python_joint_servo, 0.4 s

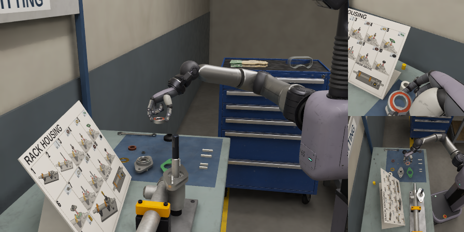R joints 96 91 97 107 -79 -54 39, 495 -300 181, 12 55 -83, 98 -21 0, 23, tips 13 14 104, 13 63 105, 5 38 53, -8 36 47. Torso joints 735. Base. Camera 593 850 572, -12 -94 -31, -99 13 -1
arm.servo_j([1.684, 1.580, 1.692, 1.866, -1.385, -0.950, 0.688])
arm.gripper.move(0.023)
arm.move_thumb(0.013, 0.014, 0.104)
arm.move_index(0.013, 0.063, 0.105)
arm.move_middle(0.005, 0.038, 0.053)
arm.move_ring(-0.008, 0.036, 0.047)
torso.move(0.735)
base.move(0.000, 0.000, 0.000)

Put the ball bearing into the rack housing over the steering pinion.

arm.servo_j([1.758, 1.469, 1.729, 1.915, -1.373, -1.041, 0.771])
arm.gripper.move(0.008)
arm.move_thumb(0.014, 0.031, 0.101)
arm.move_index(0.015, 0.047, 0.101)
arm.move_middle(0.005, 0.037, 0.053)
